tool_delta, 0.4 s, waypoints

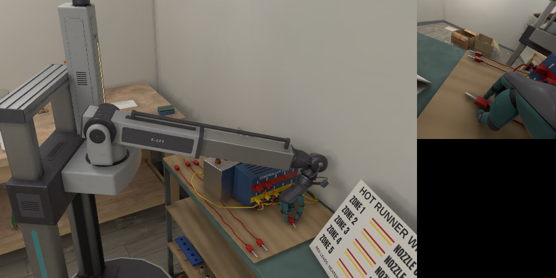R 325 1009 1224, 7 96 -25, -97 0 -25, 11, tips 15 27 122, 15 68 123, 6 36 87, -8 31 79, -18 32 70. Base. Camera 1884, 1 48 88, 100 -1 0

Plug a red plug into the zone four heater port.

R501501499500500500493t500504500i500494499m500499499r500500500l500500500 B500500500
